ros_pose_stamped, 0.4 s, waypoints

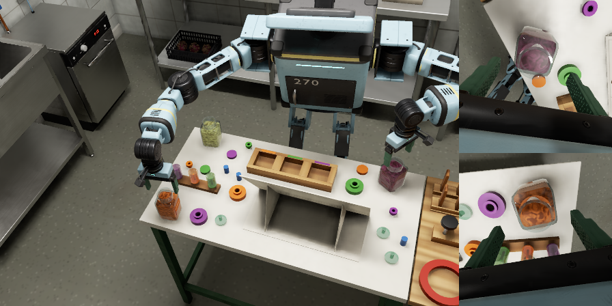R 606 -494 160, 0 0 -100, 1 -100 0, 96. L 331 302 163, 0 0 -100, 74 -67 0, 96. Base. Camera 1456 115 1410, -62 -24 -74, -25 96 -11
right_pose: {position: {x: 0.6060, y: -0.4940, z: 0.1599}, orientation: {x: 1.000, y: 0.007, z: -0.001, w: 0.000}}
right_gripper: {position: 0.0961}
left_pose: {position: {x: 0.3314, y: 0.3016, z: 0.1631}, orientation: {x: 0.914, y: 0.406, z: -0.001, w: 0.001}}
left_gripper: {position: 0.0959}
base: {forward: 0.0000, left: 0.0000, turn_left: 0.000}

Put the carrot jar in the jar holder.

right_pose: {position: {x: 0.6050, y: -0.4937, z: 0.0764}, orientation: {x: 1.000, y: 0.015, z: -0.001, w: 0.000}}
left_pose: {position: {x: 0.3311, y: 0.3018, z: 0.1630}, orientation: {x: 0.914, y: 0.406, z: -0.001, w: 0.001}}
base: {forward: -0.0001, left: 0.0001, turn_left: 0.000}
